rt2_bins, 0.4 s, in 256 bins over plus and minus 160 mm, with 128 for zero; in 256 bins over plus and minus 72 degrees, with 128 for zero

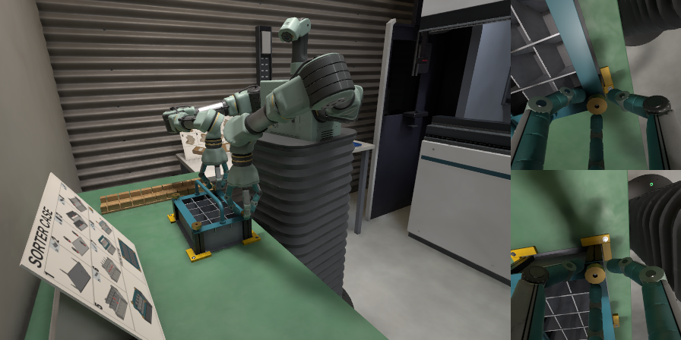R 357 -95 94, 0 -1 -100, -64 76 0, 36, tips 0 -27 146, 22 12 146, -23 12 146. L 402 140 93, -1 0 -100, -100 -3 1, 35, tips 0 26 146, 22 -12 146, -23 -12 146. Base. Camera 839 750 472, -59 -74 -32, -78 63 -3

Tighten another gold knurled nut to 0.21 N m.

0 128 128 128 128 128 209 179 128 128 128 128 128 128 128 128 129 128 128 128 128 128 210 179 128 128 128 128 127 129 129 128 129 128 128 128
